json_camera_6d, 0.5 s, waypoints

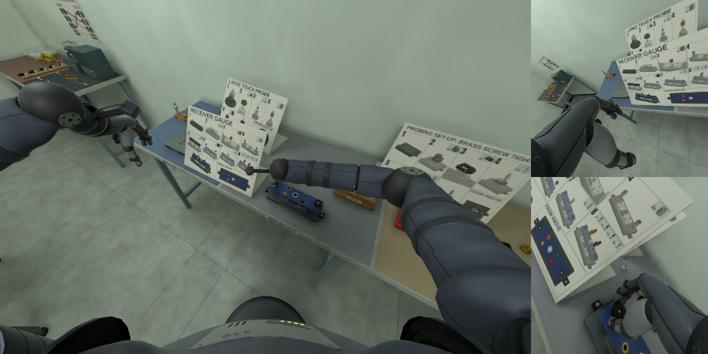R 36 23 763, 0 64 77, 2 -77 64, 30, tips 15 24 125, 24 69 125, 6 69 126, -10 40 66, -21 39 60. L -360 -75 517, 0 64 76, 17 75 -64, 73, tips 15 -3 125, 24 -91 126, 6 -91 126, -10 -40 66, -21 -39 59. Base. Head 0 50. Camera 680, 0 -64 -77
{"right": {"position": [0.036, 0.023, 0.763], "rotation": [-1.000, -0.009, 0.012, 0.015, -0.766, 0.643], "gripper": 0.030, "thumb": [0.015, 0.024, 0.125], "index": [0.024, 0.069, 0.125], "middle": [0.006, 0.069, 0.126], "ring": [-0.010, 0.040, 0.066], "little": [-0.021, 0.039, 0.060]}, "left": {"position": [-0.360, -0.075, 0.517], "rotation": [0.985, -0.134, 0.107, 0.172, 0.753, -0.635], "gripper": 0.073, "thumb": [0.015, -0.003, 0.125], "index": [0.024, -0.091, 0.126], "middle": [0.006, -0.091, 0.126], "ring": [-0.010, -0.040, 0.066], "little": [-0.021, -0.039, 0.059]}, "base": [0.000, 0.000, 0.000], "head": [-0.001, 0.871]}

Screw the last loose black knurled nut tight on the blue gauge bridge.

{"right": {"position": [0.065, 0.021, 0.767], "rotation": [-1.000, -0.008, 0.011, 0.013, -0.765, 0.643], "gripper": 0.029, "thumb": [0.015, 0.024, 0.125], "index": [0.023, 0.070, 0.126], "middle": [0.006, 0.069, 0.125], "ring": [-0.010, 0.040, 0.066], "little": [-0.021, 0.039, 0.059]}, "left": {"position": [-0.360, -0.075, 0.518], "rotation": [0.985, -0.135, 0.107, 0.172, 0.753, -0.635], "gripper": 0.073, "thumb": [0.015, -0.003, 0.125], "index": [0.024, -0.092, 0.126], "middle": [0.006, -0.092, 0.126], "ring": [-0.010, -0.040, 0.066], "little": [-0.021, -0.039, 0.059]}, "base": [0.000, 0.000, 0.001], "head": [0.000, 0.871]}
